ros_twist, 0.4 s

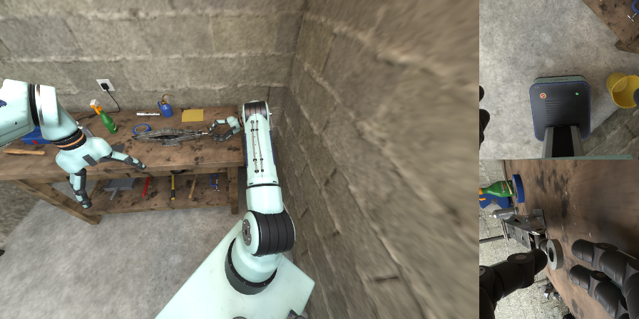R 672 -568 58, 65 65 -39, -41 -14 -90, 24, tips 0 -24 177, 15 23 179, -15 23 178. L 532 -16 270, 0 0 -100, 0 -100 0, 152, tips 0 92 177, 15 -91 178, -15 -91 178. Camera 21 -59 725, 43 -50 -75, -76 -65 0

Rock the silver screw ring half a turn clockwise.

right_twist: {linear: {x: -0.050, y: -0.049, z: 0.022}, angular: {x: 0.00, y: 0.00, z: 0.00}}
right_gripper: {position: 0.027}
right_thumb: {thumb_x: 0.000, thumb_y: -0.007, thumb_z: 0.000}
right_index: {index_x: 0.000, index_y: 0.008, index_z: 0.000}
right_middle: {middle_x: 0.000, middle_y: 0.004, middle_z: -0.001}
left_twist: {linear: {x: 0.000, y: 0.000, z: 0.000}, angular: {x: 0.00, y: 0.00, z: 0.00}}
left_gripper: {position: 0.152}
left_thumb: {thumb_x: 0.000, thumb_y: 0.000, thumb_z: 0.000}
left_index: {index_x: 0.000, index_y: 0.000, index_z: 0.000}
left_middle: {middle_x: 0.000, middle_y: 0.000, middle_z: 0.000}
